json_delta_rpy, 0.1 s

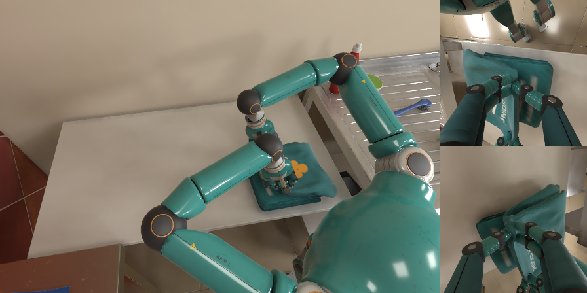R 444 -125 126, -25 -25 -94, -65 -67 35, 2, tips 0 -11 144, 12 8 146, -12 8 146. L 321 -46 127, -19 -30 -94, 51 78 -35, 0, tips 0 6 143, 12 -8 146, -12 -9 146. Base. Camera 191 372 842, 42 -43 -80, -72 -70 0

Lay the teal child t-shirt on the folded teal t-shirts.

{"right": {"position": {"x": 1.6, "y": 4.1, "z": -3.8}, "rotation": {"roll": -0.3, "pitch": 0.4, "yaw": 0.0}, "grip": 0.00}, "left": {"position": {"x": 3.2, "y": 4.5, "z": -4.2}, "rotation": {"roll": -0.7, "pitch": 0.5, "yaw": -0.1}}}
